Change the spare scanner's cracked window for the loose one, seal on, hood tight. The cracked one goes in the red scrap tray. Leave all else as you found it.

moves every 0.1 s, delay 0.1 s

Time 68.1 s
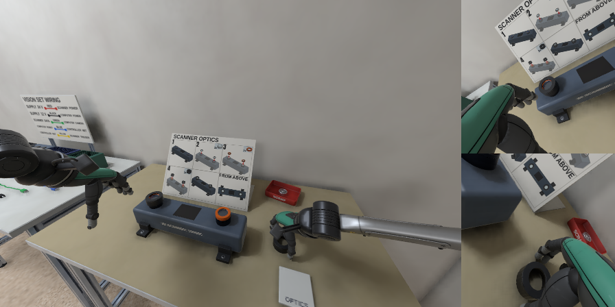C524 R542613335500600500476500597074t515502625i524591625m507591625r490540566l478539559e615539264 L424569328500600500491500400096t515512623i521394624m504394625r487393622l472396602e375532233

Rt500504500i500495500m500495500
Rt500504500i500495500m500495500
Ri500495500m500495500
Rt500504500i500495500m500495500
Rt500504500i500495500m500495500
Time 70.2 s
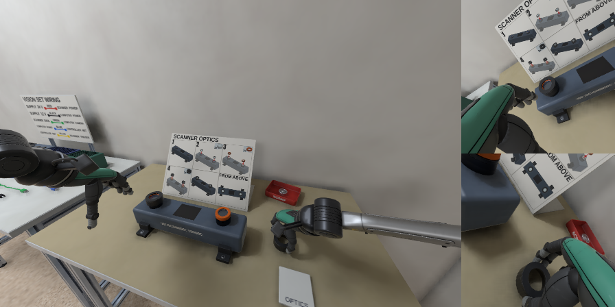C524 R542609335500600500475500597050t515512624i524577625m507577625r490541557l479541552e615537263 L424569328500600500491500400096t515512623i521394624m504394625r487393622l472396602e375532233

R476457503500485500500e493479506
R467458505500484500500e485479514
R459461506500483500500t502522497r500502499l500501500e480483519
R454465507500483500500e475484522
R451470507500483500500
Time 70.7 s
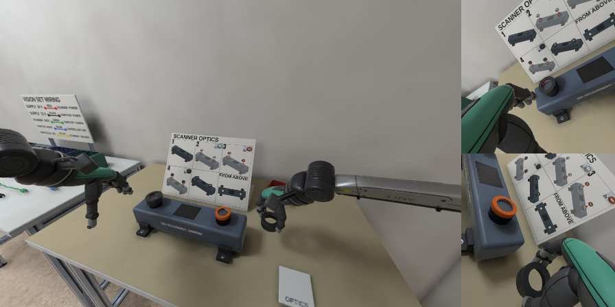C524 R528589336500600500451500587050t515512624i524577625m507577625r490542556l478542551e610528268 L424569328500600500491500400096t515512623i521394624m504394625r487393622l472396602e375532233

R449475508500484501500
R450482507500484501500
R453487508500485500500
R461492506500488500500
R471496504500491501500
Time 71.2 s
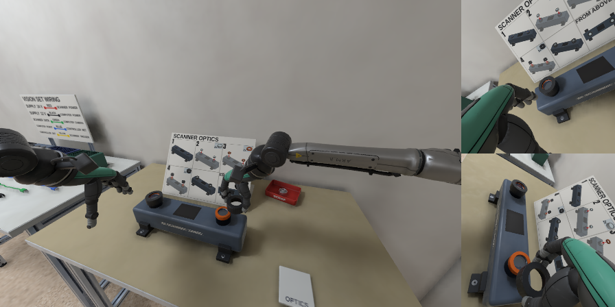C524 R502577340501600500427501569050t515512624i524577625m507577625r490543556l478542551e593524280 L424569328500600500491500400096t515512623i521394624m504394625r487393622l472396602e375532233

R485497502
R495499500
hold
hold
hold
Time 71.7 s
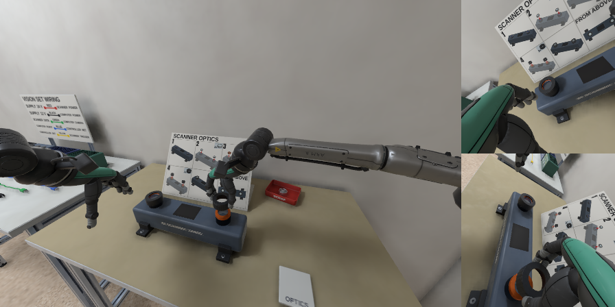C524 R494576341500600500422500563050t515512624i524577625m507577625r490543556l478542551e586525284 L424569328500600500491500400096t515512623i521394624m504394625r487393622l472396602e375532233

hold
R500503501498500498500
R500506502494500496500
R498510502492500495500
R498510502491500494500
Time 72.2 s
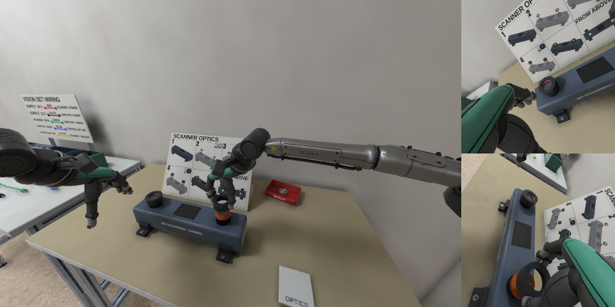C524 R494578342503600494422506562050t515512624i524577625m507577625r490543556l478542551e584526285 L424569328500600500491500400096t515512623i521394624m504394625r487393622l472396602e375532233

R498509501492500495500
R499507501494500496500
R500505500
R500503500
R500503500
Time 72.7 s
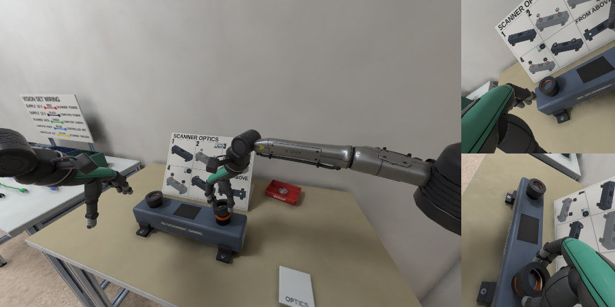C524 R494582342510598484423518561050t515512624i524577625m507577625r490543556l478542551e578528287 L424569328500600500491500400096t515512623i521394624m504394625r487393622l472396602e375532233

R500504500
R501503498501500500500
R503502496502500501500
R503502495506500504500
R503503496509500506500
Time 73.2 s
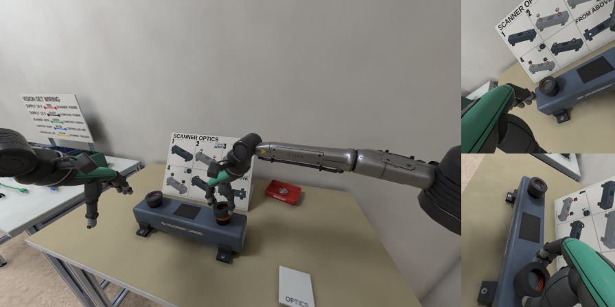C524 R495584341509599486423516562050t515512624i524577625m507577625r490543556l478542551e579528287 L424569328500600500491500400096t515512623i521394624m504394625r487393622l472396602e375532233

R502504497507500505500e515499494
R500504499504500503500
R500503499
R501503498502500501500
R501504498503500502500
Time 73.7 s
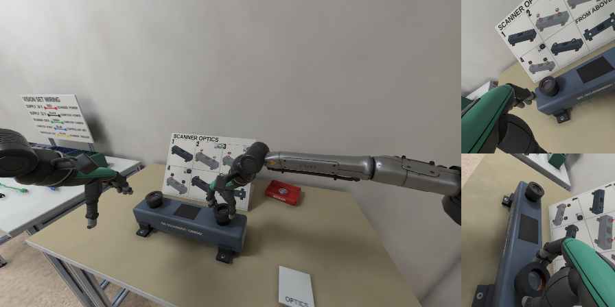C524 R495586340503600496422505563050t515512624i524577625m507577625r490543556l478542551e585528285 L424569328500600500491500400096t515512623i521394624m504394625r487393622l472396602e375532233

R501505499504500502500
R501505499
hold
R500505500499500500500
hold
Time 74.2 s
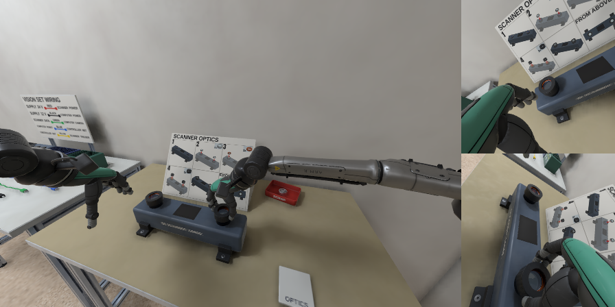C524 R495586341500600501422499563050t515512624i524577625m507577625r490543556l478542551e587529284 L424569328500600500491500400096t515512623i521394624m504394625r487393622l472396602e375532233

hold
R501502499500504499500
R501502499500510499500
R501502499500523499500
R501502499499536500500e491496503
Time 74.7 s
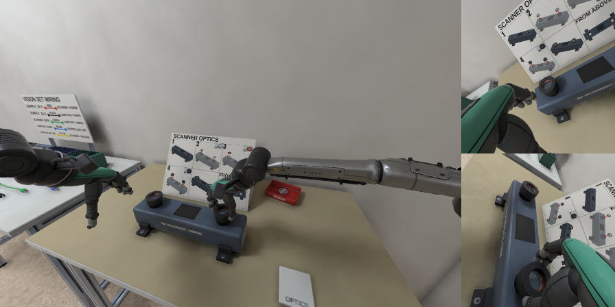C524 R495587341500600500429500570050t514513624i524577625m507578625r490543556l478542551e587528284 L424569328500600500491500400096t515512623i521394624m504394625r487393622l472396602e375532233

R501502499500545500500
R501502499500550500500
R501502498500552499500
R501502498500553499500
R501502499500553499500
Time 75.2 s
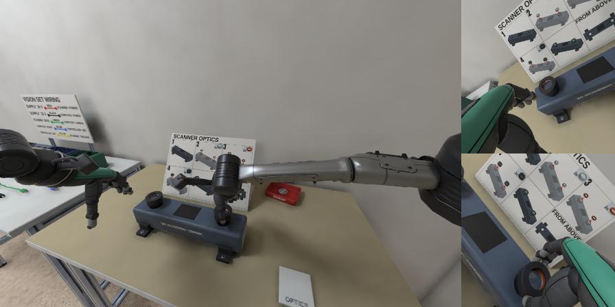C524 R495587341499600500495500600050t515513624i524578626m507578625r490543556l478542551e577524287 L424569328500600500491500400096t515512623i521394624m504394625r487393622l472396602e375532233

R501502499500553499500
R501502498499554499500e450514506
R500502498499553499500e454530505
R501502498499540499500
R501502498500520499500
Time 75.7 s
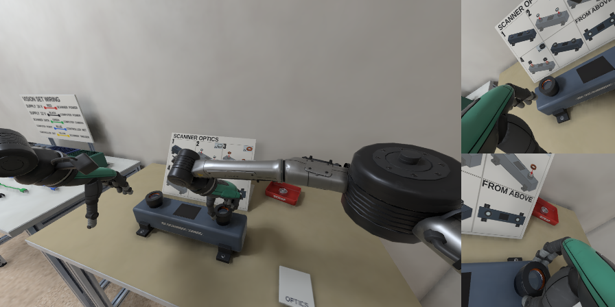C524 R495587341500600500583500556050t515513624i524578626m507578625r490543556l478542551e553529290 L424569328500600500491500400096t515512623i521394624m504394625r487393622l472396602e375532233

Re494506500
hold
R500502498499500500500
Rt501520497
R501502499t501510499i499494499m500495499
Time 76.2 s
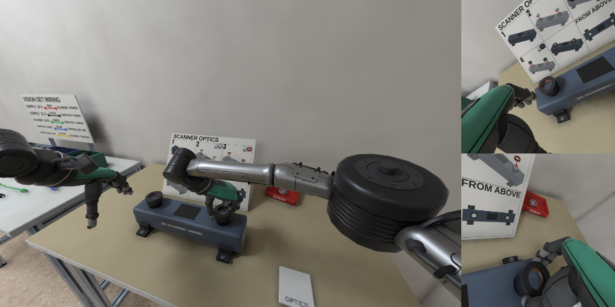C524 R495587341500600501588500548050t516513625i524578626m507578625r490543556l478542551e549533290 L424569328500600500491500400096t515512623i521394624m504394625r487393622l472396602e375532233

R502502499t500499500i500500501m500500501
R502502499i500501500m500501500
R503502500t500499500i500502500m500502500
R503501501t500499500i500502500m500503500
R504500502t500498500i500504500m500504500
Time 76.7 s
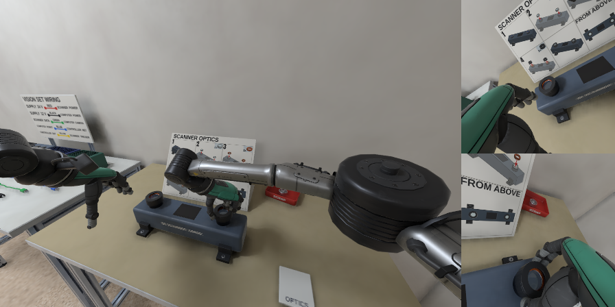C524 R496587341500600500588500548055t516509624i525579626m507579625r490543556l478542551e550533290 L424569328500600500491500400096t515512623i521394624m504394625r487393622l472396602e375532233

R506500502t499494500i500509500m500509500r500499502l500500502
R508500504t499494500i499509500m500508500r500498506l501498505
R506500510500497500500r500498504l501496505
R501500518500493500500t499500500r500497504l501498505
R502500523500490500500t500504501r500498504l500500503
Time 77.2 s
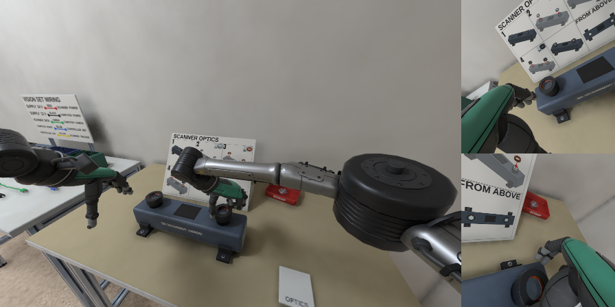C524 R498587344500600500586500550078t514497624i524589626m507589626r490541561l479539556e551533291 L424569328500600500491500400096t515512623i521394624m504394625r487393622l472396602e375532233

R508500523501490500500t501507501l500500503
R515500518501490500500t499510501
R521500511500489500500t496514501r500501502
R523500503500489500500t491515501
R521500494500488500500t489513501m499500500
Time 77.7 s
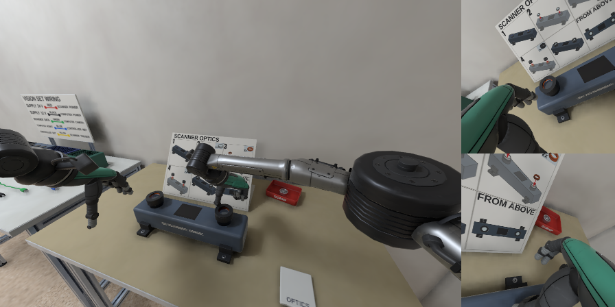C524 R503587352500600500576500565075t529499624i524590626m507589626r490540565l478539559e555532290 L424569328500600500491500400096t515512623i521394624m504394625r487393622l472396602e376532232

R515500484500487499500t481509500
R506501477500486500500t479498500
R494502477500487500500t483489499
R485501481500488500500t491485499
R479501487500488499500t497486499
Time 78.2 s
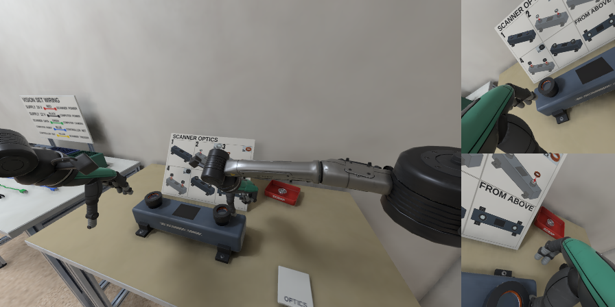C524 R506588346500600500562500579060t506514624i524590626m506589626r490540566l478539559e568530290 L423569328500600500491500400096t515512623i521394624m504394625r487393622l472396602e375532233

R476500494500488500500t502488499
R476499503500489500500t505492500
R479498511500489500500t508496501
R483499518500489500500t509499501
R489499523500490500500t510503501
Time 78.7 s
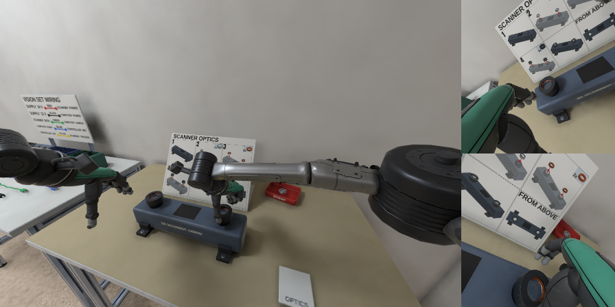C524 R495587346500600500544500590078t507496623i524590626m506589626r490540566l478539559e564530290 L424569328500600500491500400096t515512623i521394624m504394625r487393622l472396602e375532233

R499500525500490500500t507506501
R508500523501489501500t503508501
R517500517501489501500t498509501
R522500509501489500500t493510501
R523500499500489500500t487508501
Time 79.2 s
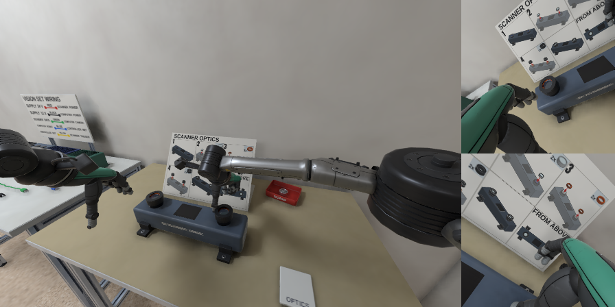C524 R496587355499600500526500597074t531500624i524590626m506589626r490540566l478539559e564531290 L424569328500600500491500400096t515512623i521394624m504394625r487393622l472396602e376532233

R522501491500489499500t479505501
R516502482500488499500t476494500
R506503475499487500500t480483499
R493502474500487500500t490479499
R484501478500488500500t497482499
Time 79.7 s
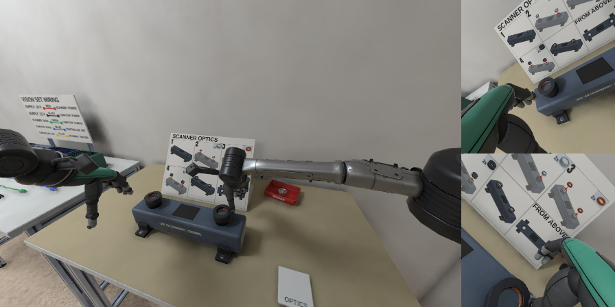C524 R501587350500600500507500600063t507512624i524590626m506589626r490540566l478539559e576530288 L423569328500600500491500400096t515512623i521394624m504394625r487393622l472396602e374532233

R478501486500489500500t502488499
R477501493500489500500t505493500
R477500501500489500500t507501501
R479499509500489500500t508505502
R483498516500489500500t508508502
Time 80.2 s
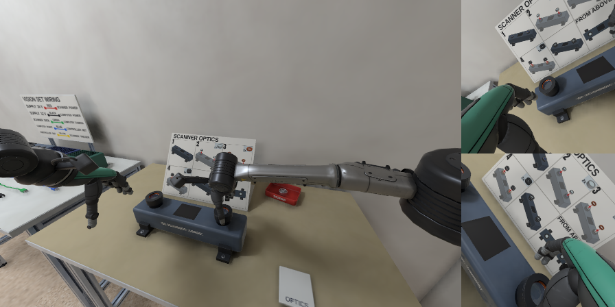C524 R491588345500600500486500599080t510495623i524590626m506589626r490540566l478539559e574530289 L424569328500600500491500400096t515512623i521394624m504394625r487393622l472396602e375532233

R490499521500490500500t504510501
R499500523500490501500t500512501
R509500521500489501500t495512501
R518500515501489500500t492509500
R523500508501489500500t490505500
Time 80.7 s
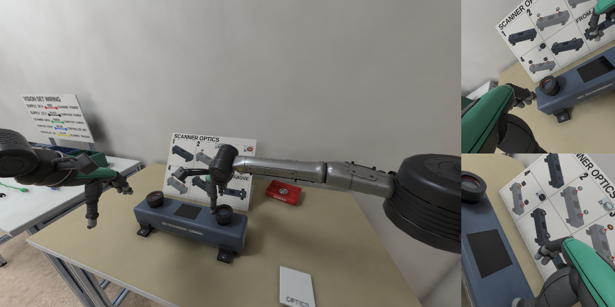C524 R487587354500600500468500595067t529508624i524590626m506589626r490540566l478539559e571533290 L424569328500600500491500400096t515512623i521394624m504394625r487393622l472396602e376532233

R523502497500488500500t487496500
R521503487500488500500t484486500
R514503477499488500500t485478500
R505503471499488500500t492474500
R494502473500489500500t501479499
